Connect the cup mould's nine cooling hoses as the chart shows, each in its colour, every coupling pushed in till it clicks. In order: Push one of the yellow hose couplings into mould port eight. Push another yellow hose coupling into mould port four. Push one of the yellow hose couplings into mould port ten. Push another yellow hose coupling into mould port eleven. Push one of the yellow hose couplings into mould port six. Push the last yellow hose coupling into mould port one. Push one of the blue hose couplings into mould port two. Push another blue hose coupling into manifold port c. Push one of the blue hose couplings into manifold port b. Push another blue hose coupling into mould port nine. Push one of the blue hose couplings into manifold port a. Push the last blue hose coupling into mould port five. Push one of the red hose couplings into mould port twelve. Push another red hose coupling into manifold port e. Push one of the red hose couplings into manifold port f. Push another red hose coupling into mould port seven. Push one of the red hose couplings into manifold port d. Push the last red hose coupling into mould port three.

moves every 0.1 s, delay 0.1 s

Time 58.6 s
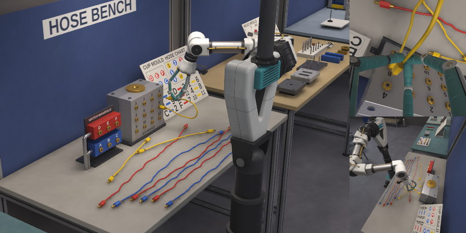C523 R503740860469595507445488418000t500487698i501501699m496503695e613668825

hold
hold
R496500500504499507500
R492502502508498512500
R489502504508498512500
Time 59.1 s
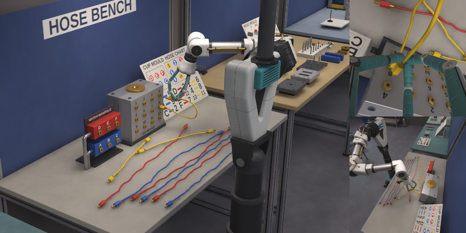C523 R502740860466594509445488417000t500487698i501501699m496503695e615668825

R488501505
R487499506
R486499506501500502500
R487498506
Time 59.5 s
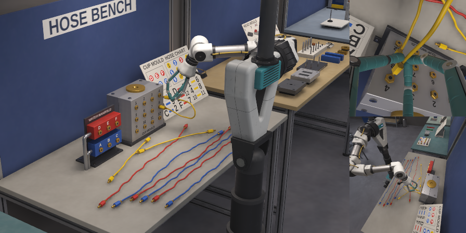C523 R498740863458590514447488416000t500487698i501501699m496503695e615669825

R488497506
R487497506
R486497507t500522492i471483483m519488491
R484496508t500526489i466480479m524485487
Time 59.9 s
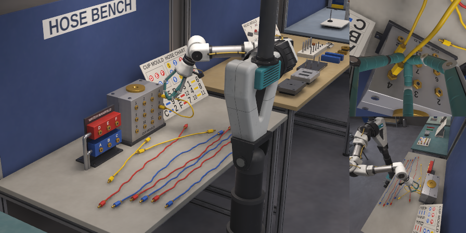C523 R495740865458590514447488416000t500487698i501501699m496503695e611671825

R484496507t500531486i461477474m529482483
R484494507t500535483i457474469m534480479
R483494508t500538481i452472464m538477475
Rt500542478i448469459m542475471
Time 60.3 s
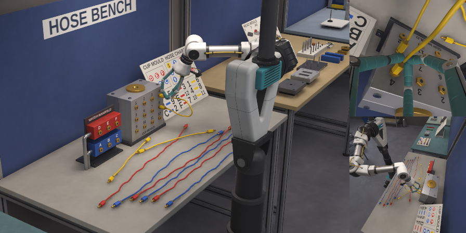C523 R492740866459590513447488416000t500488698i501502699m497503695e608671825

hold
R490495503
R493496502
R496497500
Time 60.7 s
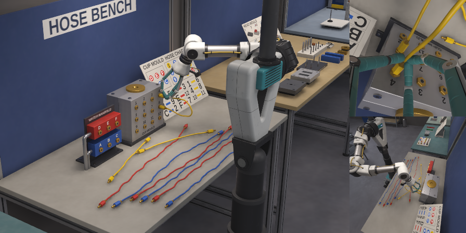C523 R492740866459590513446488416000t500488698i501501699m497503695e607672826

R499497499
R499498498
hold
hold
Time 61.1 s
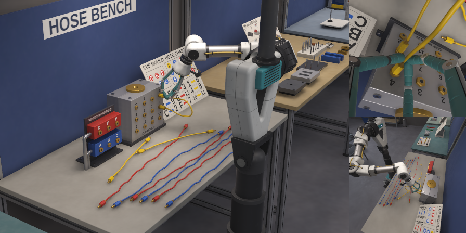C523 R493740866458590514447488416000t500488698i501501699m497503695e609671825

R497497499
hold
hold
R503487496t500536481i454473465m536478476
R508476490501499500500t500514493i482489486m513492492
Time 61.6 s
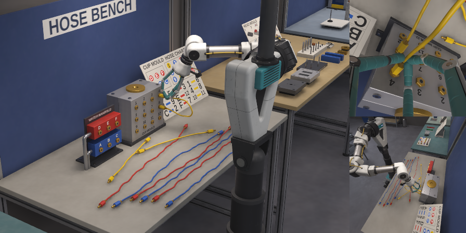C523 R493740866458590514447488416000t500488698i501501699m497503695e610671825

R508464478501494498500t500486501i517509499m483509503
R505458464502489496500t500477502i530517501m472516505
R497460452502483494500t500475503i532520502m473516506
R486475448502479492500t500488501i517510501m486508502
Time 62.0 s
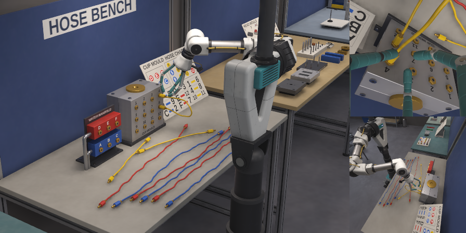C523 R494730858459591512454491412054t500465700i528516700m472516699e613667826

R474486449501476491500t500498500i504502500e468498506
R470493449501475491500
R470496448501474492500
R471500448500474493500
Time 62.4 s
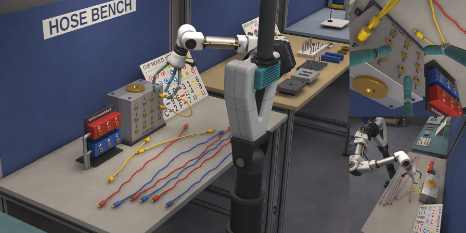C523 R487727842466594504477495403061t500463700i532518699m468518699e602667827

R472508452500474494500
R474517457499474494500
R477528463499474495500
R481537468498473495500
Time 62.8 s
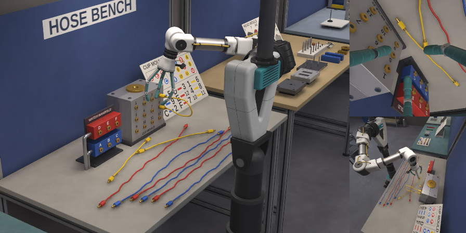C523 R480730830471596496500496400061t500463700i532518699m468518699e593669827

R484546472498473496500
R485552476498473496500
R486556477497474497500
R487558478497474498500
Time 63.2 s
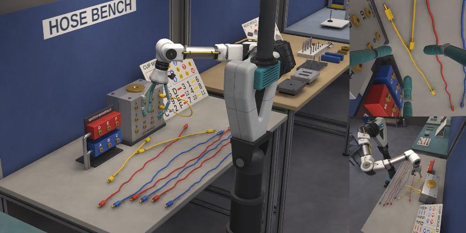C523 R475746820479597485531492405061t500463700i532518699m468518699e581676825

R487555480497475499500
R489552481497477500500e474519489
R491543484497481500500
R493533487498485500500
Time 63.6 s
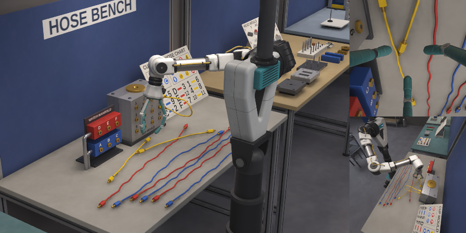C523 R471762814485596477553488416061t500463700i532518699m468518699e573682822

R496520491
R498510495
hold
hold
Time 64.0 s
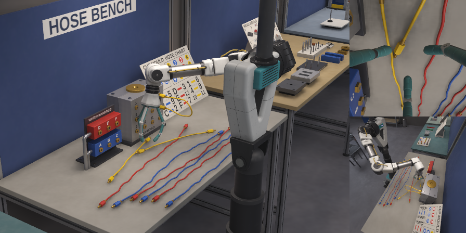C523 R470768812487596475560487421061t500463700i532518699m468518699e570684820

hold
R500499498500500500500
R500500499500499500500t500503500i498499500m502499500
R499505500500497500500t500509500i493496500m507496500
R498511501500494500500t500512500i490494500m510494500
R497521502500491500500t500506500i495497500m505497500
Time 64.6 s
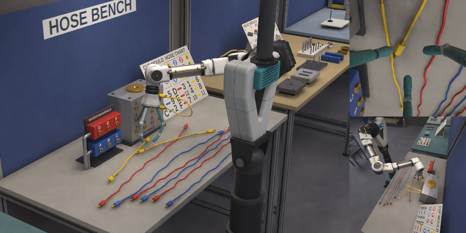C523 R470769813487596475561487422050t500470700i527516699m473516700e569685820

R496528503500490500500t500512497i485492496m515492496
R497529502500491500500t500502500i498499500m502499500
R498526501t500506499i493496499m507496499
R500519500t500520494i477487491m523486491
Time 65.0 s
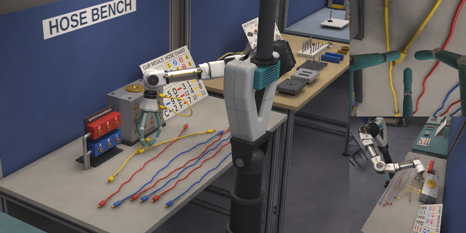C523 R469777814490596473568487428028t500479699i518510698m483510698e565688817

R501514499t500499501i502501501m498501501
hold
R500504498t500486504m485509506
hold
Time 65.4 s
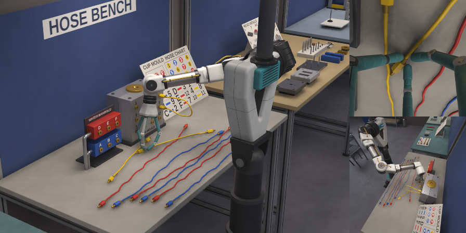C523 R469781814490596473569487429026t500481699i516509699m483510699e564689816

Rm499501500
Rt500496501i503502501
hold
Rt500500501i500500501m503498500
Rt500503501i498498501m504497500
R501502499t500504500i497498501m504497500
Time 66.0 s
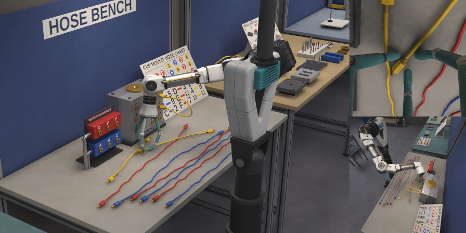C523 R469781814490596473569487429029t500480699i517510699m481511699e564689816

R501503498t500505500i497497500m504498500
R501503498t500505500i496497500m504498500
Rt500504500m504498500
Rt500504500i497498500m504498500
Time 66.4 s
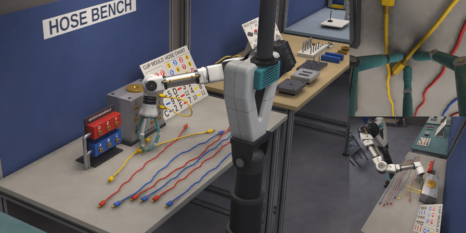C523 R469781814490596474569488429016t500486699i512508699m487508700e564689816

Rt500499501i497497501m500499500
Rt500499500
Ri496497500m499500499
Ri495497500
hold
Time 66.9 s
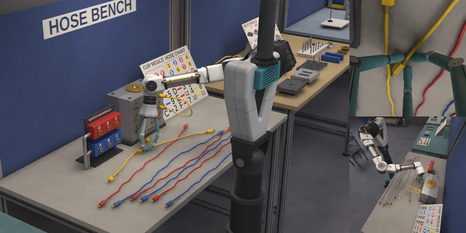C523 R469781814490596474569488429013t500487699i508505700m487508699e564690816

Rt500499501i496496500
Ri496496500
R501500498i495496499m499500500
R501489498i495495499
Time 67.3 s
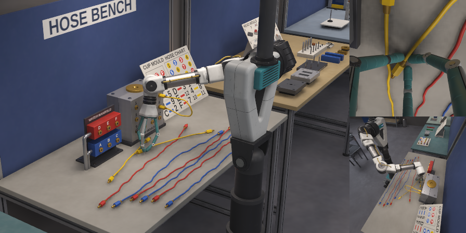C523 R469781814490596474569488429011t500487699i504504700m487508699e564690816

R502477499500502500500t500508497i488492494m510494496
R507467502501508500500t500526489i468481481m531482485
R513464504502514499500t500533485i460477473m538478479
R518472507502520499500t500525490i468481481m522487489e530486514
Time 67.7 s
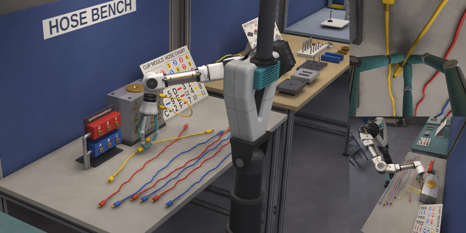C523 R469777814490596474568488428002t500488699i503502700m495503696e566688817

R519481508502523499500t500520492i473484485m515490493e531490511
R520489509502525499500
R521493508502526499500t500521492
R521494508502526500500
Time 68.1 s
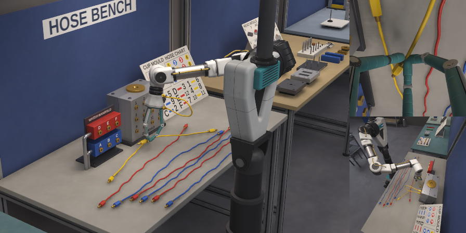C523 R475770818485597480547489413000t500488699i503502700m498501694e578684822

R520494508501526501500t500498501i499500500m495503505
R520494508501525501500
R520494509501525501500m497501504
R520494509500525501500i498498499m503498501
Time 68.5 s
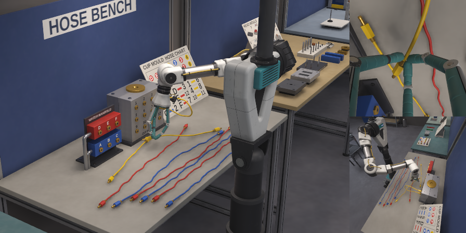C523 R481769821480597486522491403006t500485700i504503701m493504699e587684823

R521495508500525502500
R520495508500526503500m505497500
R520495508500526503500m506497499
R519495509499526503500m507496499
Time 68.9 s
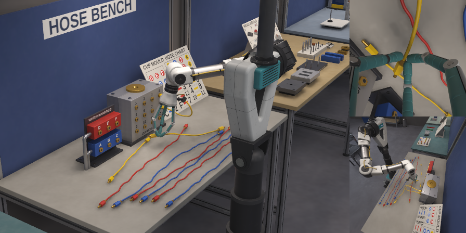C523 R486768824475596492496491400005t500485700i505502701m494503701e597683823

R518496509499525504500t500511496i485492493m514492493
R514497510499525504500t500528488i464481479m534481479
R508498511499525504500t500543478i449472462m549472462
R499501514499524503500t500540480i451474465m546473466
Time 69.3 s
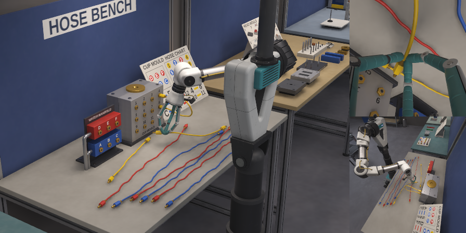C523 R491767828470595499470489405001t500487699i504500700m498501699e604683823

R490504515499522502500t500536483i454476469m542476470
R484505515499519501500t500530487i460479476m535480478
R483505513500515501500t500522492i469485484m526485486
R487503508t500521492i470485484m525486486
